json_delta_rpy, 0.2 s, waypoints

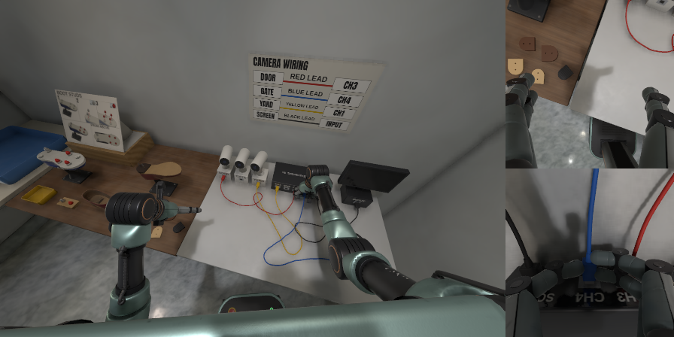R 572 -294 32, 13 -3 -99, 25 97 0, 8, tips 0 -15 129, 12 9 130, -12 12 132. L 420 249 235, 42 0 -91, 0 -100 0, 126, tips 0 75 145, 12 -74 147, -12 -74 147. Base. Camera 129 -4 786, 65 -4 -76, -6 -100 0

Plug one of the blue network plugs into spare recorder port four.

{"right": {"position": {"x": 7.7, "y": -1.5, "z": 0.0}, "rotation": {"roll": -0.2, "pitch": 0.0, "yaw": -0.2}, "grip": 0.00, "thumb": {"thumb_x": 0.0, "thumb_y": 12.7, "thumb_z": -7.9}, "index": {"index_x": 0.0, "index_y": -9.2, "index_z": -5.5}, "middle": {"middle_x": 0.0, "middle_y": -12.2, "middle_z": -7.2}}, "left": {"position": {"x": 0.7, "y": -0.2, "z": -0.3}, "rotation": {"roll": 0.1, "pitch": 0.1, "yaw": 0.0}, "index": {"index_x": 0.0, "index_y": -0.1, "index_z": 0.0}, "middle": {"middle_x": 0.0, "middle_y": -0.1, "middle_z": 0.0}}, "base": {"forward": 0.1, "left": 0.0, "turn_left": 0.0}}
